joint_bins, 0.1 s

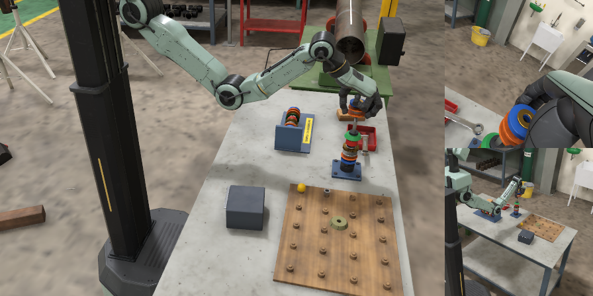R joints 9 47 85 11 -93 1, 808 -52 242, 4 14 -99, 100 -5 3, 49, tips 20 20 149, 31 88 150, 8 89 150, -13 51 67. Torso joints 672. Base. Camera 674 -1280 894, -21 80 -56, 97 24 -2

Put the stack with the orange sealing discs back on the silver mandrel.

128 128 128 128 128 128 77 128 128 128 128 128 128 128 128 128 128 128 128 128 128 128 128
